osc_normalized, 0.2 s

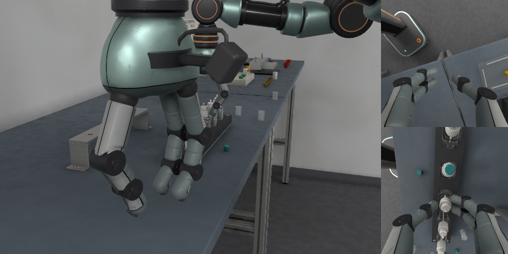R 386 -292 932, 1 0 -100, 99 -14 1, 24, tips 0 -21 146, 12 20 146, -12 20 147. L 421 333 1013, 0 0 -100, 60 80 0, 26, tips 0 22 146, 12 -21 146, -12 -21 147. Base. Camera 374 656 1164, 5 -96 -28, -100 -5 0

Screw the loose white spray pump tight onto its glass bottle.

[0.002, -0.004, 0.002, -0.013, -0.002, 0.700, 0.61, 0.000, 0.000, 0.000, 0.000, 0.000, 0.000, 0.000, 0.000, 0.000, 0.000, 0.000, 0.000, 0.000, 0.000, 0.000, 0.59, 0.000, 0.000, 0.000, 0.000, 0.000, 0.000, 0.000, 0.000, 0.000, 0.000, 0.000, 0.000]
